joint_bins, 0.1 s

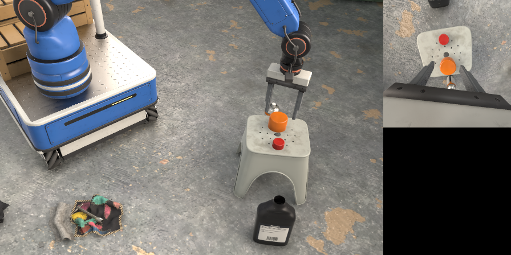R joints -39 51 90 0 40 -79, 902 442 304, -1 0 -100, -88 -47 1, 82. Camera 1515 -402 1130, -59 45 -67, 60 80 0

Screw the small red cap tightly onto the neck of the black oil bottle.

133 129 126 128 128 118 163
